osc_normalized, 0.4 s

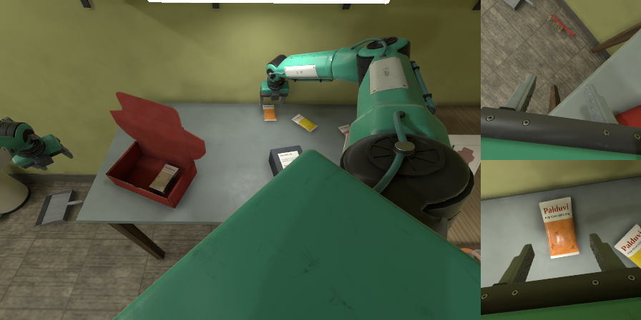R 588 -700 76, 16 -16 -97, -67 -75 1, 81. L 848 102 131, 37 -4 -93, -11 -99 0, 70. Base. Head -43 54. Camera 110 -53 732, 43 -40 -81, -69 -73 0

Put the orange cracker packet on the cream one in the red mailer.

[0.047, -0.041, -0.295, -0.004, -0.005, -0.048, -0.25, 0.002, 0.000, -0.002, 0.000, 0.000, 0.000, -0.27, 0.000, 0.000, 0.000, 0.000, 0.000]
